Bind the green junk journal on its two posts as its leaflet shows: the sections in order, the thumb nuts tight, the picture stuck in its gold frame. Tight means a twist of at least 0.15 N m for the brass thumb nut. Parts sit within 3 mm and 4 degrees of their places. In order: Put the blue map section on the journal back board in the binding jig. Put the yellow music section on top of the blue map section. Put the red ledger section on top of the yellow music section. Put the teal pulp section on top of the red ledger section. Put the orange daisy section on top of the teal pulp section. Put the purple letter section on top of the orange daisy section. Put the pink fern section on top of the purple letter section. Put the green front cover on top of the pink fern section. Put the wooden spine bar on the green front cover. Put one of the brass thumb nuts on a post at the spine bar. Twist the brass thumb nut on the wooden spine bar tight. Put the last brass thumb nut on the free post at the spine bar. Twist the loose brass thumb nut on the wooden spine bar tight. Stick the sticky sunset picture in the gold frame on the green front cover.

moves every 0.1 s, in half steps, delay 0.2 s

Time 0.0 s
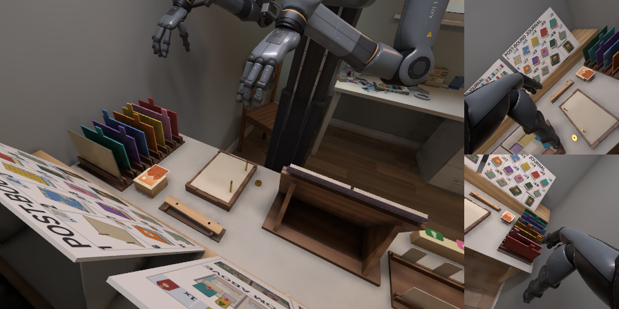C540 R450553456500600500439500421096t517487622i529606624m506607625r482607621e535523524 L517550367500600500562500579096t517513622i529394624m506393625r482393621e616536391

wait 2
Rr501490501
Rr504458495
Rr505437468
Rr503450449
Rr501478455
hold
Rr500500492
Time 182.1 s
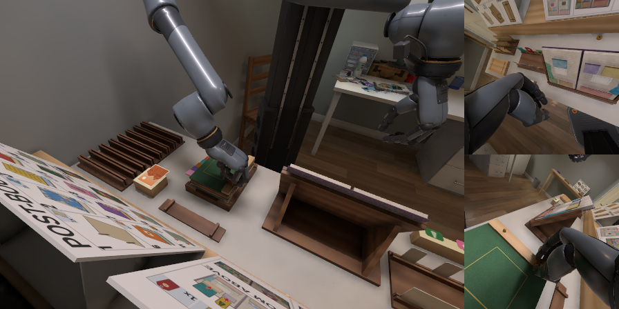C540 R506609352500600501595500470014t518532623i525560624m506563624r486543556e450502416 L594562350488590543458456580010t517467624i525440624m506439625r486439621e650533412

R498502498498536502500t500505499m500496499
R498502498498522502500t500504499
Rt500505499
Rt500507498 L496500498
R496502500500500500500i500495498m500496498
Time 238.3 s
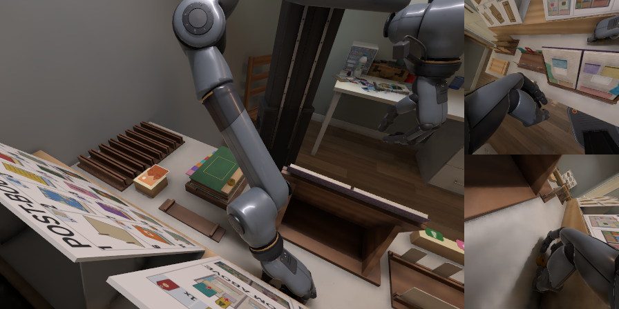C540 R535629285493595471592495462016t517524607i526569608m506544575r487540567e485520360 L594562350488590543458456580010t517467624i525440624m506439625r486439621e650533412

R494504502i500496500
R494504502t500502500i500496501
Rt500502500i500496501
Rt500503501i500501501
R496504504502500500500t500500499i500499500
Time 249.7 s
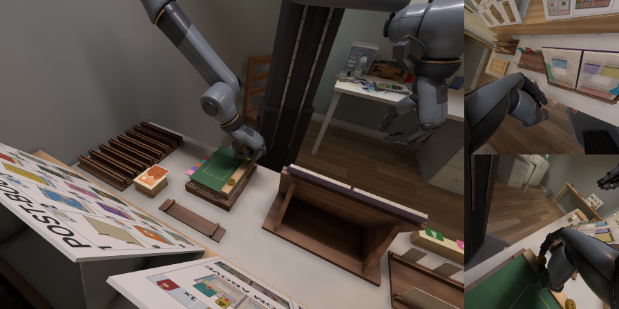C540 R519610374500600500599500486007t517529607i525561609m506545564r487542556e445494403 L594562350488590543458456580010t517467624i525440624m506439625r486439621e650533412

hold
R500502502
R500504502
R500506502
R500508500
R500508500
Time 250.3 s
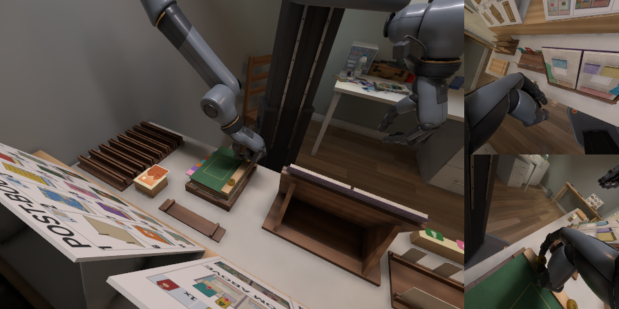C540 R520611374500600500599500486007t517529607i525561609m506545564r487542556e445495403 L594562350488590543458456580010t517467624i525440624m506439625r486439621e650533412

R500506500
R500504502
hold
hold
hold
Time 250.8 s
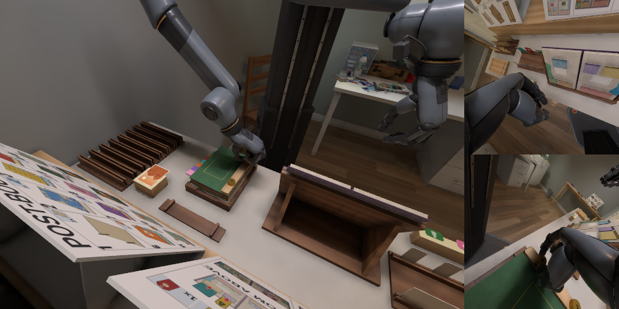C540 R520613374500600500599500486007t517529607i525561609m506545564r487542556e446496402 L594562350488590543458456580010t517467624i525440624m506439625r486439621e650533412

hold
Rt501503499i500497499
Rt500501500i500499500
Rt500499500i500501500
Rt500498500i500502500
Rt500497500i500503500
Rt500497500i500503500
Rt501495500i501506500m500499504r500499504
Rt500497500m500500506r500499505
Rt500499500m500500506r500500506
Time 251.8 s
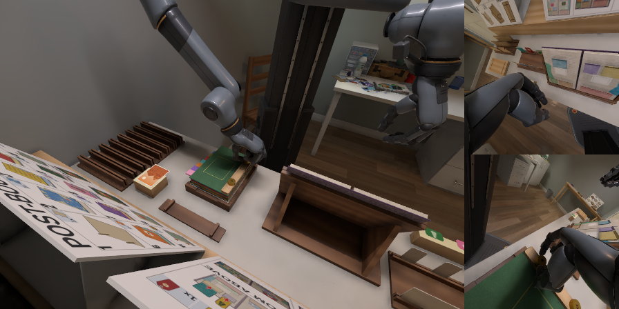C540 R520613374500600500599500486013t517525608i526564609m506545564r487542556e446496403 L594562350488590543458456580010t517467624i525440624m506439625r486439621e650533412

Rm500500506r500499506
Rm500500505r500499505
hold
Rm500500502
R502498500
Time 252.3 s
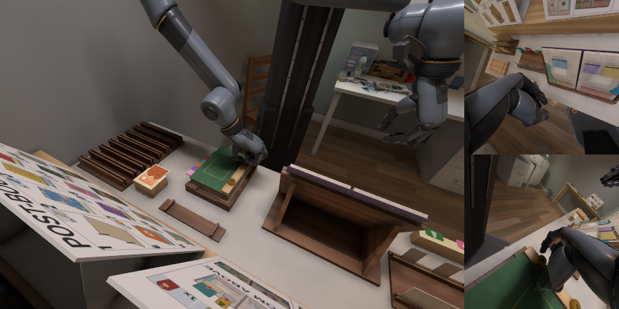C540 R520613374500600500599500486017t517523608i526569609m506544573r487540565e446496403 L594562350488590543458456580010t517467624i525440624m506439625r486439621e650533412

R500490500
R500480500
R498472500
R500466500
R500472500
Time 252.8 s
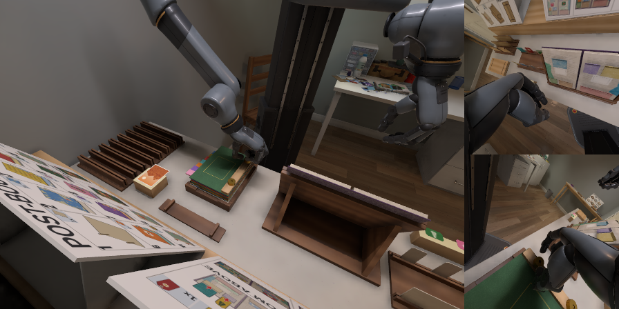C540 R520610374500600500599500486017t517523608i526569609m506544575r487540566e445495403 L594562350488590543458456580010t517467624i525440624m506439625r486439621e650533412

hold
hold
hold
Rt500499501i500502502m500500501
Rt500494508i501509510m500501512
Rt500482514i502522515m500515534
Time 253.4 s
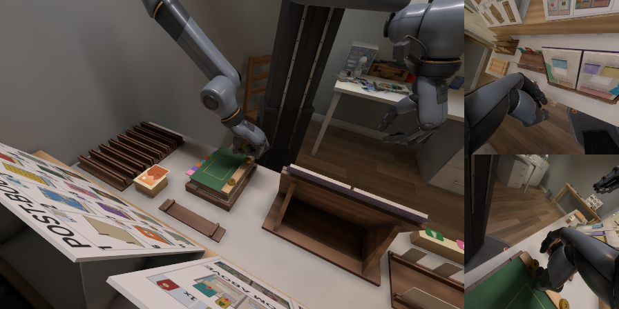C540 R519605374500600500599500486017t517523608i526569609m506544575r487540566e444491404 L594562350488590543458456580010t517467624i525440624m506439625r486439621e650533412

Rt500473513i502529511m500537545
Rt500472506i502522504m500557535
Rm500548515
Ri501506499m500528502
Rt500497499
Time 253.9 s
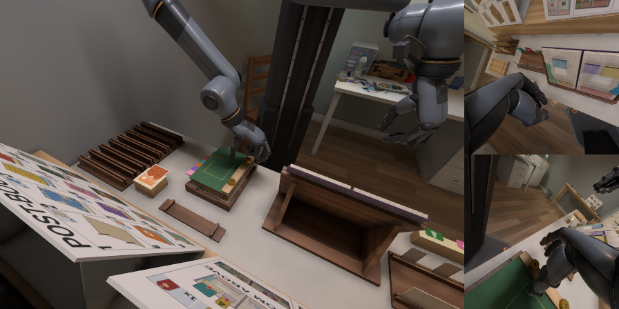C540 R520605374500600500599500486088t517492623i529602625m506589626r487540566e444491404 L594562350488590543458456580010t517467624i525440624m506439625r486439621e650533412

Rm500503499
hold
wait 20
Re501506520
Re507512538
Re509514547
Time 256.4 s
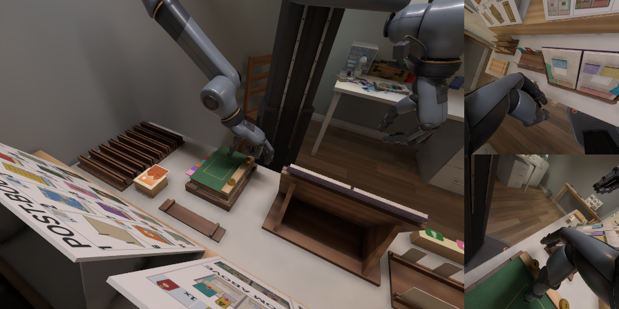C540 R519605374500600500599500486096t517487622i529605624m506607625r487540566e444491404 L594562350488590543458456580010t517467624i525440624m506439625r486439621e650533412

Re514518551
Re518522559
Re527526566
Re535530572
R500500500e543534575
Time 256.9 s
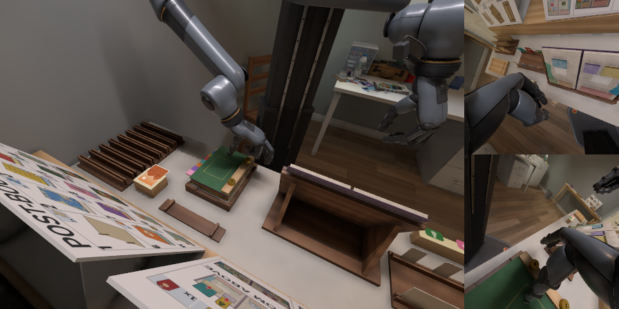C540 R519605374500600500599500486096t517487622i529605624m506607625r487540566e447495416 L594562350488590543458456580010t517467624i525440624m506439625r486439621e650533412

Re553536576
Re563538574
Re552528555
R500500500
hold
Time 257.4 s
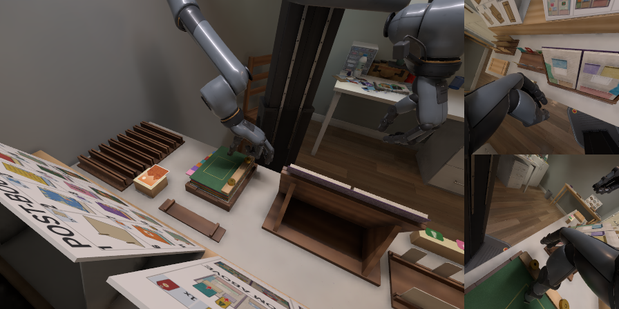C540 R520605374501600500599499486096t517487622i529605624m506607625r487540566e459504436 L594562350488590543458456580010t517467624i525440624m506439625r486439621e650533412

hold
R498500502500488500500t500511502i500496501m500496500
R497502508500472500500t500516502i499490501m500490500
R498502506500448500500t500516501i499490500m500488500e472504444
R498500500500424500500t500511500i499492499m500488500e470512418
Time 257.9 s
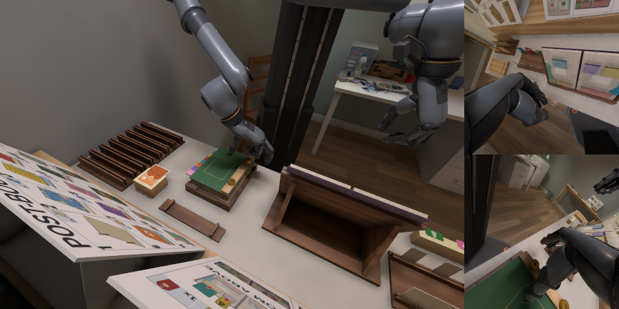C540 R519605375500600500599500489096t517489622i529603624m506606625r487540566e461505438 L594562350488590543458456580010t517467624i525440624m506439625r486439621e650533412

R500498498500404500500t500511500i499492499m500488500e473520398
R500500496502392500500t500514500i499489500m500488500e484526389
R498500498502388500500t500515500i499488500m500488500e498530392
R498498498500386500500t500511500i499488500m500488500e511528399
R500502498500384500500t500507500i499488500m500488500e522530406
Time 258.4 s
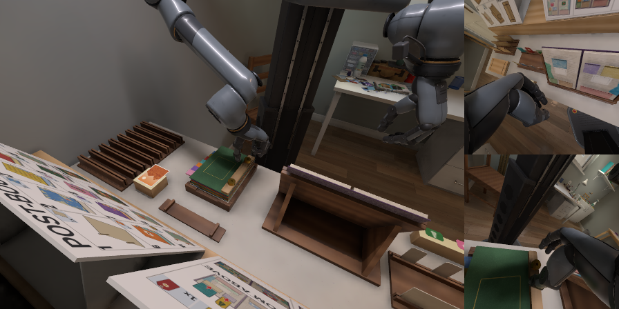C540 R519606376500600499580500559058t517512624i527586625m506586625r487540566e455509415 L594562350488590543458456580010t517467624i525440624m506439625r486439621e650533412

R502506498500386502500t500501500i500495500m500495500e532532416
R502508498500386502500t500502500i499495500m500495500e535528425
R502510498500388502500t500502499i500498499m500498499e535522433
R502510498500398502500t501506498i500496499m500496499r500500498e532518444
R502508498500412502500t500501500i500499500m500499500r500500501e527512456
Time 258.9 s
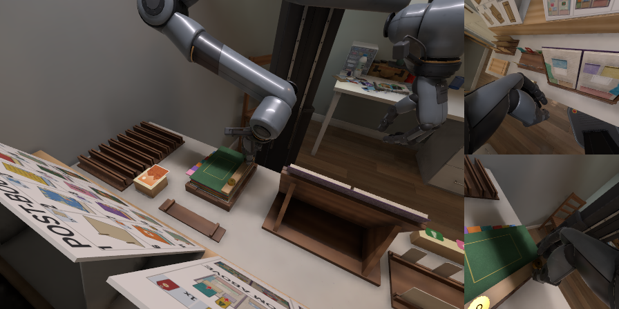C540 R519607375501600500486500599033t517523624i526572625m506572625r487540566e461517392 L594562350488590543458456580010t517467624i525440624m506439625r486439621e650533412

R502504500500436500500t500502500i500498500m500499500r500500499e518506471
R500502500500462500500t500505499i500497499m500497499r500500498
R500502500500482500500t500499500i500500501m500499500r500500501
R500500500t500497501i500501501
hold
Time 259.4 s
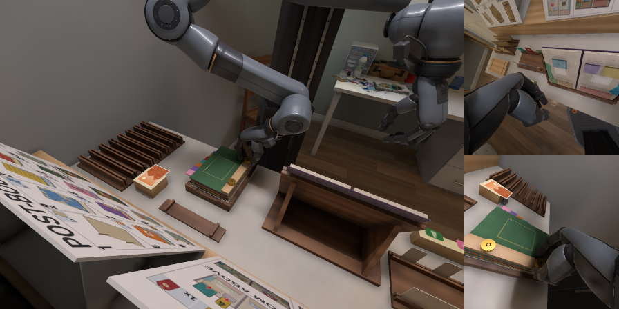C540 R519608374500600500425500566024t517528623i525568624m506569624r487540565e466519382 L594562350488590543458456580010t517467624i525440624m506439625r486439621e650533412

Rm500501501
Rt500503500i500496500m500498501
R500500502t500506500i499494500m500496500
R500500502500502500500i499494500m500494500
R500500502500506500500t500505500i499494500m500494500
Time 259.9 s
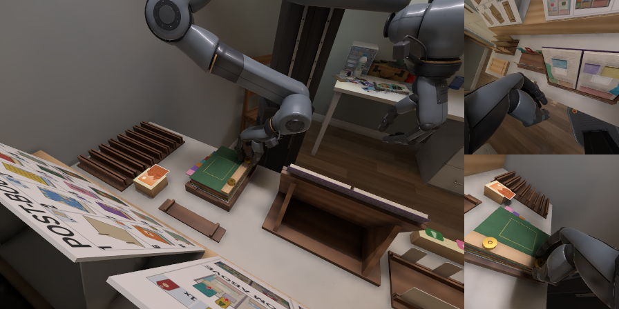C540 R519608374500600500424500565024t517526624i525567625m506568625r487540567e466519381 L594562350488590543458456580010t517467624i525440624m506439625r486439621e650533412

R500500500500514500500t500504500m500495500
R500500500500530500500t500503499i500498499m500499499r500500499
R500500500500544500500t501507498i500497498m500498498r500500497
R500500502500560500500
R500500502500574500500t501508498i500495499m500495498r500500497
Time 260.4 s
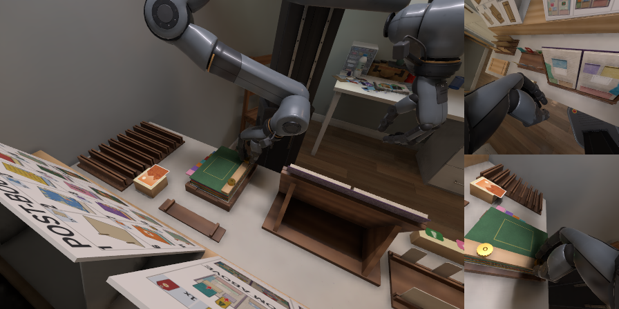C540 R519608375500600500436500576016t517530624i525562625m506564625r487540566e466519383 L594562350488590543458456580010t517467624i525440624m506439625r486439621e650533412

R500500502500586500500i499494499r500500497e479492550
R500498504500594500500t501509498r500500497
R500498504500596498500t501510497i499493498m500495498r500500497
R502498502500594498500t501511497r500500497
R502498502500594500500
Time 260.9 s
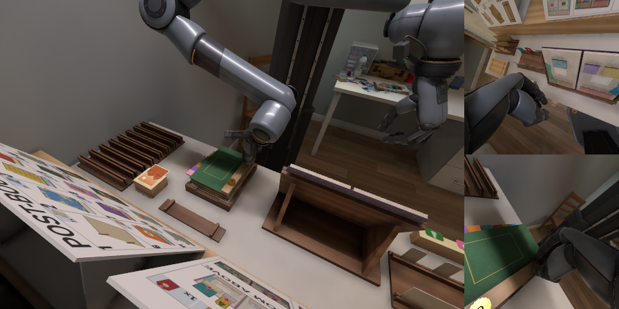C540 R518609375500600500507500600014t517531624i525561625m506563624r487540561e461517394 L594562349488590543458456580010t517467624i525440624m506439625r486439621e650533412

R502500502500596500500r500501498e485478579
R502500502500596498500r500501498e492478587
R504498502500594498500e500476590
R504498502500594500500e511478595
R504500502498596500500t502511497r500501499e523480603
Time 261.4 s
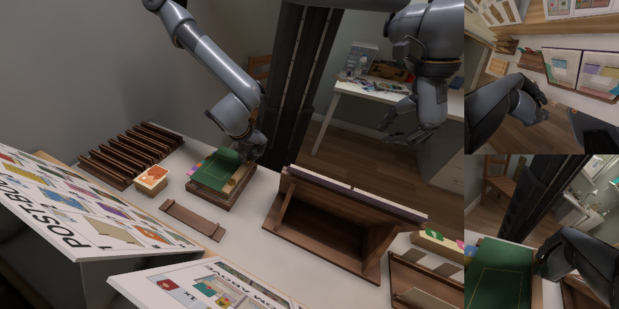C540 R519609376501600500583499555014t517531624i525561625m506562624r487541558e456511413 L594562350488590543458456580010t517467624i525440624m506439625r486439621e650533412

R504500500498596500500e542484609
R504500500498594500500e566492614
R504500498498588500500e590498610
R504500498500580502500e609502601
R504500498500566502500e612502580
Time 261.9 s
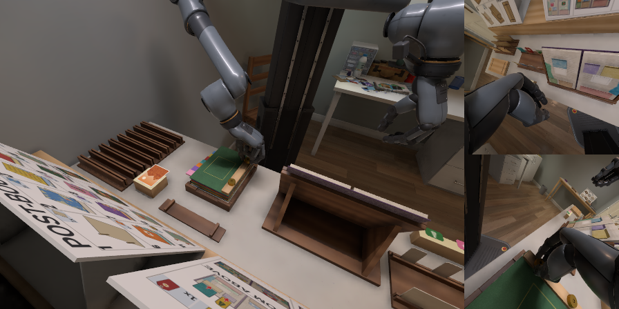C540 R519609376501600500595499469014t517531624i525561625m506562624r486542556e465506441 L594562350488590543458456580010t517467624i525440624m506439625r486439621e650534412

R504500498498550502500e600502559
R502500498498534502500e575500537
R502500500500520500500t501510497i500495498m500496499r500501500e547500519
R502500500500508500500t501509498m500497500e525500508
Rt501508498i500496499e508500503
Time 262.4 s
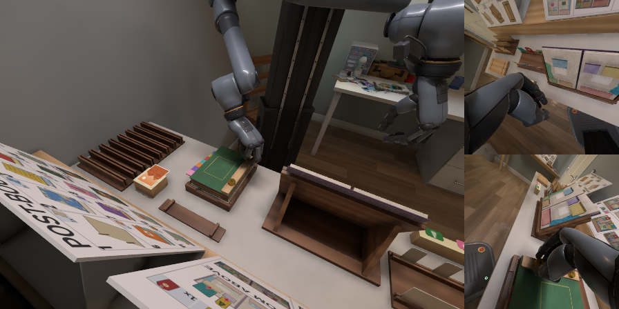C540 R520608376500600500569500427014t517531624i525561625m506562624r486542556e490507460 L594562350488590543458456580010t517467624i525440624m506439625r486439621e650534412

Rm500497499
R500500500500500500500
R500500500500498500500t501506498i500497499m500498499
R500500498500488500500t500502500i500499500m500499500
R500500498500474500500t500499500i500501500m500501500
R500500500500452500500t500499500
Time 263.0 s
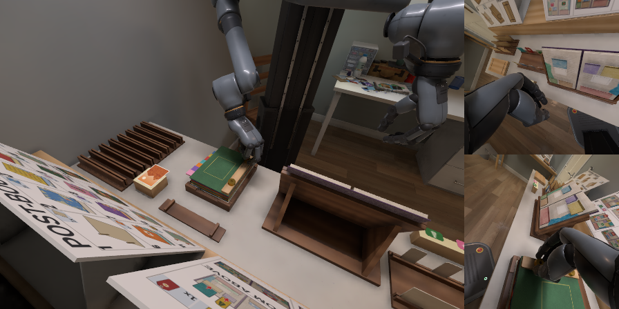C540 R520609376500600500567500426014t517531624i525561625m506562625r486543556e493507461 L594562350488590543458456580010t517467624i525440624m506439625r486439621e650534412

R500500500500428500500t500499500i500502500m500502500
R498502498500408500500t500498500i500503500m500503500e368498383
R496500498500398498500t500495500i501507500m500506500r500499502e391500367
R496500498502392498500t499494500r500499505e420506365
R498498500502390500500t500497500r500499505e451514371
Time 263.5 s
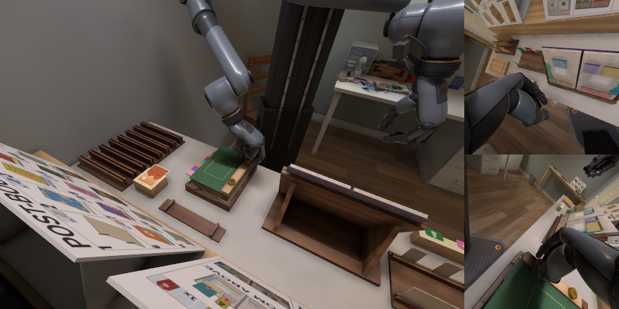C540 R520609376500600499596500471020t517528624i525563625m506565625r486543556e467506444 L594562350488590543458456580010t517467624i525440624m506439625r486439621e650534412

R500498500502390500500r500499505e476520383
R498498500502392500500t500501500r500499505e494526392
R498498498502392500500m500499500r500499504e509528401
R498500498502390500500r500499503e518530409
R502500498500390500500e526528416
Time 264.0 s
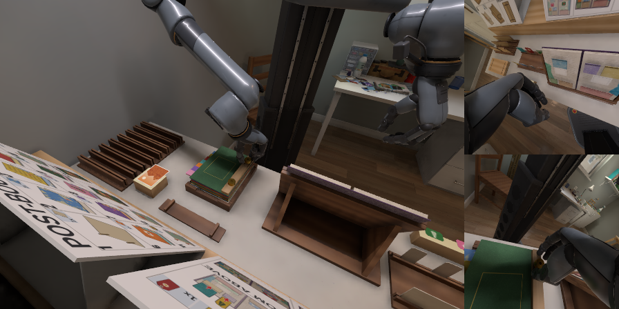C540 R519609376501600499575500566029t517524624i526569625m506570625r487541564e455510412 L594562349488590543458456580010t517467624i525440624m506439625r486439621e650533412

R502500498500390500500e529526424
R502500498500390502500e531522432
R502500498500392502500e532520440
R504498498500402502500
R504500500500416500500
